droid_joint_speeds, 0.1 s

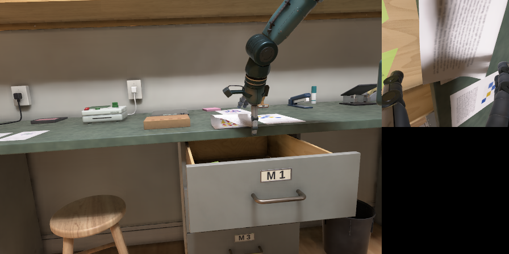R joints 22 -81 59 78 -46 35 96, 507 290 214, 49 0 -87, 87 0 49, 106, tips 0 -64 122, 10 72 119, -10 72 119. Torso joints 656. Camera -228 532 336, 98 -8 -18, -9 -99 -5

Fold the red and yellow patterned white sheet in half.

[0.18, -0.19, 0.16, 0.04, -0.23, -0.13, 0.28, 0.00, 0.000, 0.000, 0.000, 0.000, 0.000, 0.000, 0.000, 0.000, 0.000, 0.000]
